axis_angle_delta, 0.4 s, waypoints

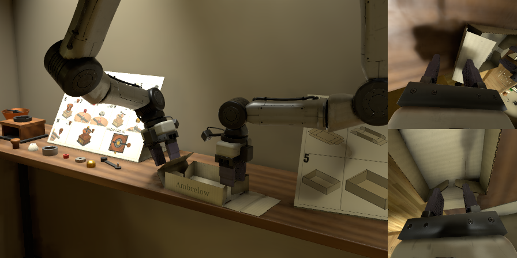R 185 -4 54, 0 0 -100, 66 -75 0, 42. L 354 142 59, -31 -28 -91, -68 -60 42, 50. Base. Camera -807 314 440, 95 -20 -24, -20 -98 2

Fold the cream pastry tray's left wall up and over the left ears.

right position: -0.1 -0.1 -0.5; rotation: -0.98 0.17 -0.10 0.2; gripper: 4.2
left position: -1.5 -3.2 -0.4; rotation: -0.79 -0.34 0.51 0.1; gripper: 4.0
base: 0.0 0.0 0.0
